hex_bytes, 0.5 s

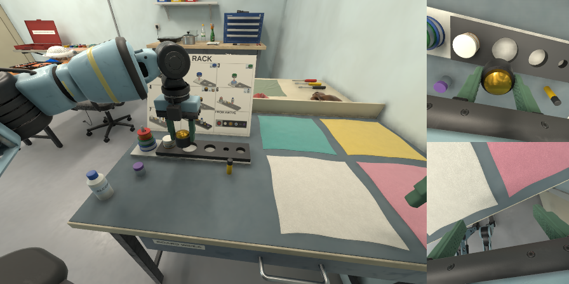R 404 244 134, 0 100 0, 94 0 -34, 110. L -93 279 389, 0 100 -1, 99 0 -12, 49. Base. Head 20 38. Camera 1168, 0 61 79, 100 0 0

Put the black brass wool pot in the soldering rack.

8008008008008008000009438578A78008008009C7800800800800800
